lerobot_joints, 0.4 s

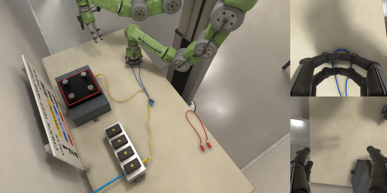R joints 36 -31 95 53 108 161 -18, 377 -416 186, 0 0 -100, 0 100 0, 126, tips 18 -74 147, 18 74 147, -18 74 147, -18 -74 147. L joints -66 9 10 92 126 140 159, 246 -183 18, 0 -1 -100, -84 55 -1, 0, tips 18 8 130, 18 -4 131, -18 -5 131, -18 6 131. Torso joints 779. Base. Camera 700 440 895, -34 -38 -86, -76 65 1
{"right_j1.pos": 36.3, "right_j2.pos": -31.2, "right_j3.pos": 95.3, "right_j4.pos": 53.3, "right_j5.pos": 108.3, "right_j6.pos": 161.3, "right_j7.pos": -18.0, "right_grip.pos": 100, "right_thumb_x.pos": 18.4, "right_thumb_y.pos": -73.8, "right_thumb_z.pos": 146.7, "right_index_x.pos": 18.4, "right_index_y.pos": 73.6, "right_index_z.pos": 146.7, "right_middle_x.pos": -18.4, "right_middle_y.pos": 73.6, "right_middle_z.pos": 146.7, "right_ring_x.pos": -18.4, "right_ring_y.pos": -73.6, "right_ring_z.pos": 146.7, "left_j1.pos": -66.4, "left_j2.pos": 8.6, "left_j3.pos": 9.5, "left_j4.pos": 91.6, "left_j5.pos": 125.8, "left_j6.pos": 140.4, "left_j7.pos": 159.0, "left_grip.pos": 0, "left_thumb_x.pos": 18.2, "left_thumb_y.pos": 7.8, "left_thumb_z.pos": 130.4, "left_index_x.pos": 18.4, "left_index_y.pos": -4.0, "left_index_z.pos": 130.5, "left_middle_x.pos": -18.4, "left_middle_y.pos": -5.4, "left_middle_z.pos": 131.2, "left_ring_x.pos": -18.4, "left_ring_y.pos": 5.7, "left_ring_z.pos": 131.1, "t1.pos": 779.0, "forward.pos": 0.0, "left.pos": 0.0, "turn_left.pos": 0.0}

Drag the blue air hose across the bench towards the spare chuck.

{"right_j1.pos": 36.3, "right_j2.pos": -31.2, "right_j3.pos": 95.3, "right_j4.pos": 53.3, "right_j5.pos": 108.3, "right_j6.pos": 161.2, "right_j7.pos": -18.0, "right_grip.pos": 100, "right_thumb_x.pos": 18.4, "right_thumb_y.pos": -73.8, "right_thumb_z.pos": 146.7, "right_index_x.pos": 18.4, "right_index_y.pos": 73.6, "right_index_z.pos": 146.7, "right_middle_x.pos": -18.4, "right_middle_y.pos": 73.6, "right_middle_z.pos": 146.7, "right_ring_x.pos": -18.4, "right_ring_y.pos": -73.6, "right_ring_z.pos": 146.7, "left_j1.pos": -61.0, "left_j2.pos": 3.4, "left_j3.pos": 12.9, "left_j4.pos": 95.6, "left_j5.pos": 122.0, "left_j6.pos": 145.6, "left_j7.pos": 150.5, "left_grip.pos": 0, "left_thumb_x.pos": 18.2, "left_thumb_y.pos": 4.3, "left_thumb_z.pos": 128.3, "left_index_x.pos": 18.4, "left_index_y.pos": 1.2, "left_index_z.pos": 127.4, "left_middle_x.pos": -18.4, "left_middle_y.pos": 1.6, "left_middle_z.pos": 127.6, "left_ring_x.pos": -18.4, "left_ring_y.pos": -1.4, "left_ring_z.pos": 127.6, "t1.pos": 779.0, "forward.pos": 0.0, "left.pos": -0.1, "turn_left.pos": 0.0}
